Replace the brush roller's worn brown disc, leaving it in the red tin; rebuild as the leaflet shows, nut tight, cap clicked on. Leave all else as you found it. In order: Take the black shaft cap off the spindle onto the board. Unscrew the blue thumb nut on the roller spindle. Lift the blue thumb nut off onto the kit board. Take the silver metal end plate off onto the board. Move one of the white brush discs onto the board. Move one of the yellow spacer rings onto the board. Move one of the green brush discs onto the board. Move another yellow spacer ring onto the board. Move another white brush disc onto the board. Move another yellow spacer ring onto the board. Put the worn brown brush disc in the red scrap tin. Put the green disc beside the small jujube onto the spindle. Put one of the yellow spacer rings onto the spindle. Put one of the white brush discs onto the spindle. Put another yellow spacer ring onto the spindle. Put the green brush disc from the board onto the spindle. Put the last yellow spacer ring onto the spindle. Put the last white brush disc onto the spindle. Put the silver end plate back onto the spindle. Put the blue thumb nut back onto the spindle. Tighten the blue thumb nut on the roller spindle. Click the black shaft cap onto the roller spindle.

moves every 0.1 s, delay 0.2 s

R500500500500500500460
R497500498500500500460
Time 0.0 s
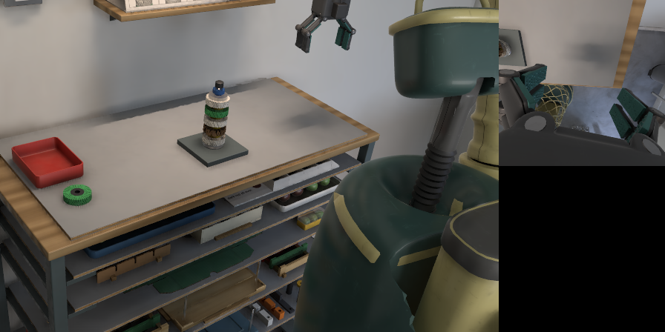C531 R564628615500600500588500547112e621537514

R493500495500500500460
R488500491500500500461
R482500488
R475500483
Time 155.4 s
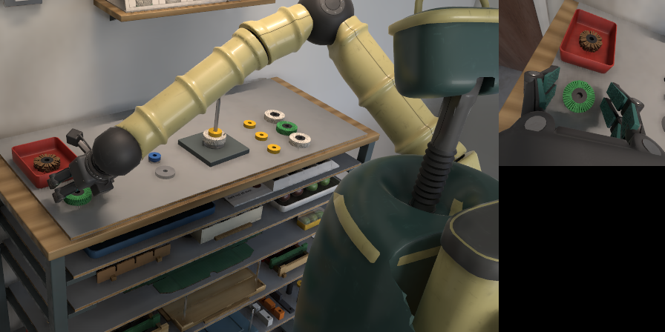C531 R433680508453571553575500566082e549584537

hold
R500500500500500500467
R500500500
hold
hold
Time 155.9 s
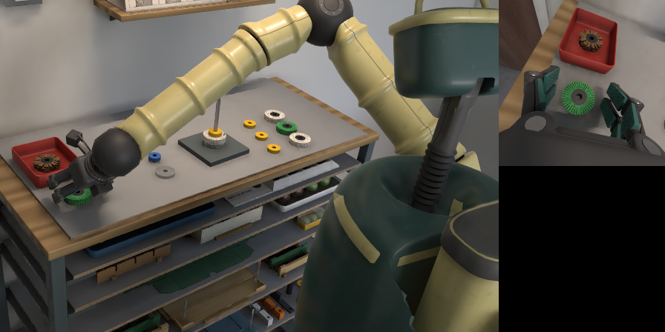C531 R433681508453571553575500566082e548585537

hold
hold
R500500500500500500492
hold
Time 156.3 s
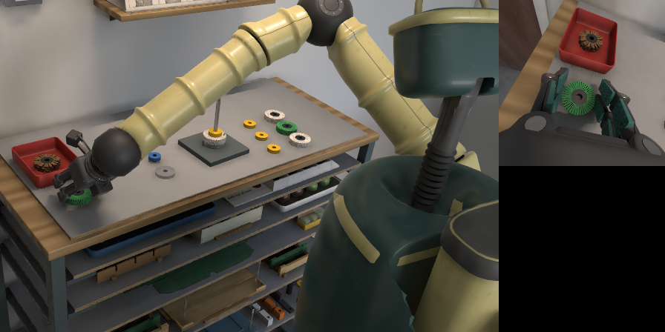C531 R433681508453571553575500566055e548585537

hold
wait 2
R500494500
R500488499
R500482499
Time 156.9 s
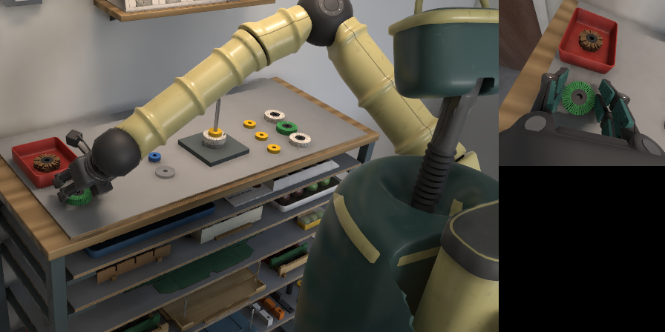C531 R433680508453571553575500566055e548585537

R501478500e507493501
R501473502e510491503
R502468503e512489502
R503461504e515486502
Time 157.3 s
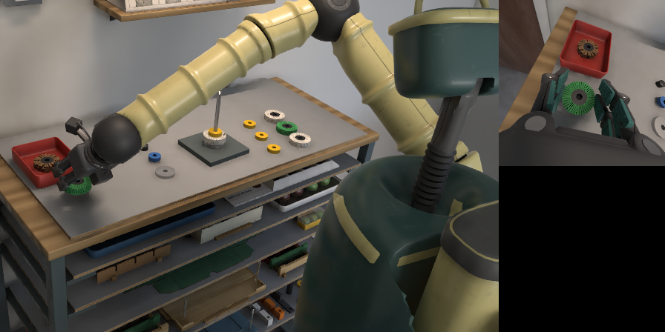C531 R433672508453571553575500566055e551582537

R503455505e517484502
R503453505e517484501
R503452505e517485500
R505455506e518486501
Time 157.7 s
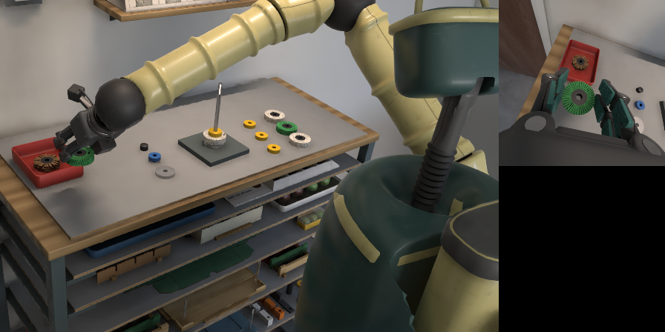C531 R434655510453571553575500566055e558576538

R508458509e519487503
R512465514500501500500e521489507
R516470518e523490510
R521479521500502500500e524491512
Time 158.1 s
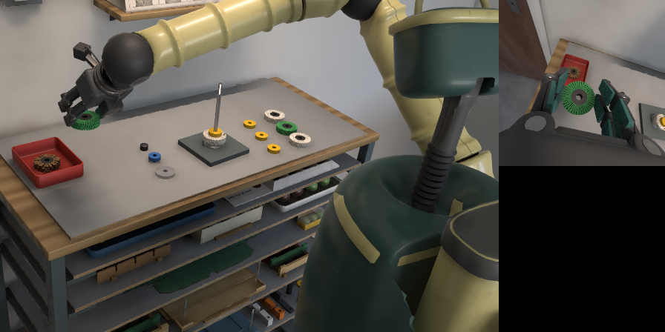C531 R437636513453571553575500566055e566570539

R524485525500504500500e526492514
R528490530500504500500e529494517
R531494534500504500500e532495520
R534498536500504499500e534497521
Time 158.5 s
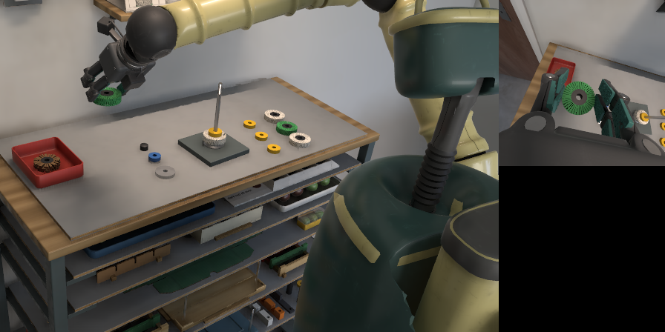C531 R447627523455571555577500563055e577566544

R534500536500504499500e534499520
R533500536500504499500e534500520
R533499537500505500500e535500519
R534499537500505500500e536501518
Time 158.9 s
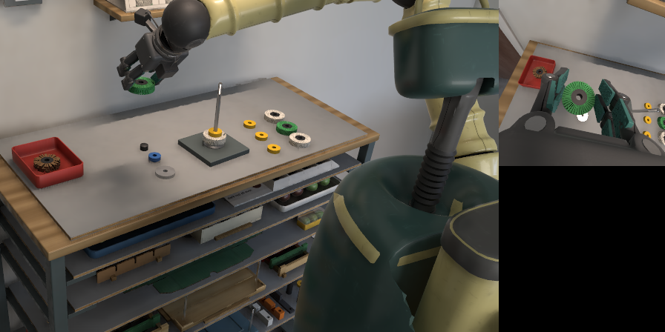C531 R463626540459571557581500559055e596565554

R534499535500504499500e536503517
R535499536500504499500e537503517
R535500536500504500500e537504516
R534500535501504500500e537505514
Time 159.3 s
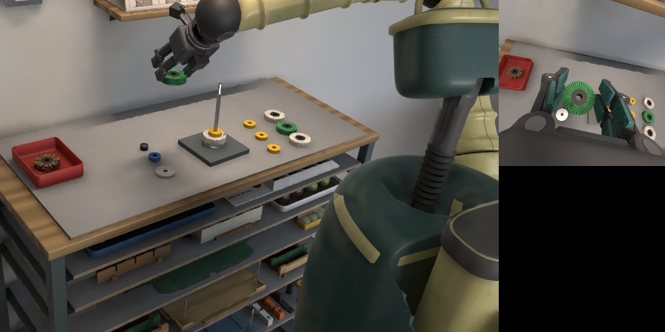C531 R479626555462571560585500553055e612566562

R534500534501504499500e536506512
R532500532500504499500e534507511
R528502528500504500500e529507510
R519504520500503500500
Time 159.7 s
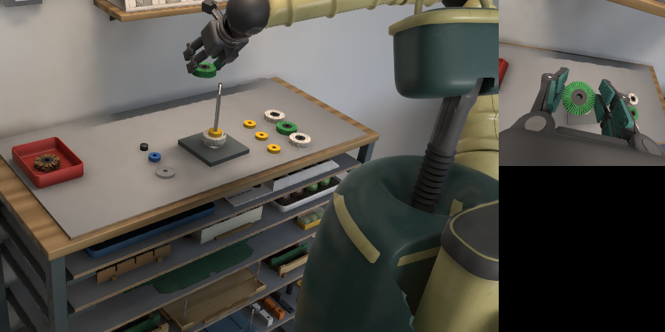C531 R493626568465570562587500549055e625568566

R511505512
R506507505
R503509503
R501510502
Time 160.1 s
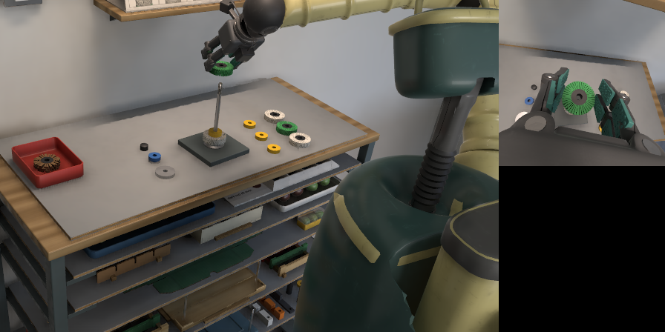C531 R500628576467571563588500547055e635570569

R500509500
R499505499
hold
hold
